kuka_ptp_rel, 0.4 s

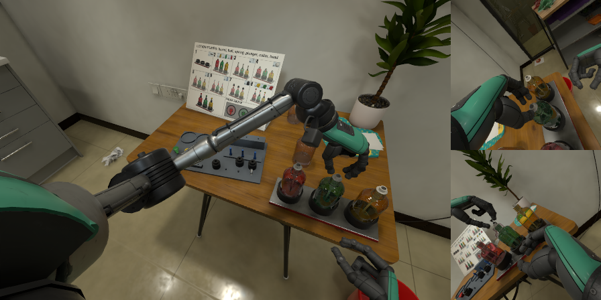R joints -23 43 -29 120 82 25 25, 376 -101 818, 53 84 -14, 84 -54 0, 15, tips 15 32 124, 23 61 125, 6 62 125, -10 40 66, -22 39 60. L joints 55 17 -45 90 68 -76 -29, 509 -49 919, 2 -10 -100, -20 97 -10, 19, tips 15 -32 125, 24 -66 125, 6 -64 126, -10 -41 63, -22 -40 56. Torso joints 248. Base. Head 27 39. Camera 128 39 1303, 61 35 -71, 45 -89 -5

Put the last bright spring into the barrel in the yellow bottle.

R: PTP_REL {A1 -0.01, A2 -0.03, A3 0.00, A4 0.01, A5 0.01, A6 -0.01, A7 -0.06}
R: GRIP(15.0)
L: PTP_REL {A1 0.65, A2 1.25, A3 1.19, A4 1.27, A5 1.28, A6 -1.58, A7 0.28}
L: GRIP(18.4)
L: SET_index({index_x 0.0, index_y 2.8, index_z -0.3})
L: SET_middle({middle_x 0.0, middle_y 1.2, middle_z -0.3})
L: SET_ring({ring_x 0.1, ring_y -0.1, ring_z 1.8})
L: SET_little({little_x -0.2, little_y 0.1, little_z 2.1})
